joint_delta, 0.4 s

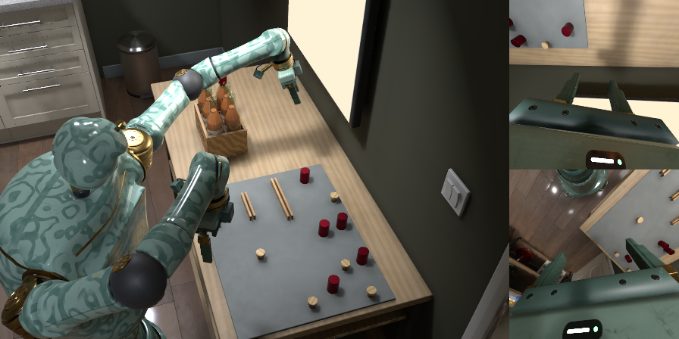R joints 135 5 -96 98 158 -101 119, 346 45 1180, 0 0 -100, 0 100 0, 110. L joints 85 86 -56 61 117 -108 24, 413 721 1112, 33 9 -94, -27 96 0, 52. Torso joints 335. Base. Camera 632 -703 2161, -18 70 -69, 97 23 -1

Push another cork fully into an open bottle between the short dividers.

L437484462594455612597500 B500500500
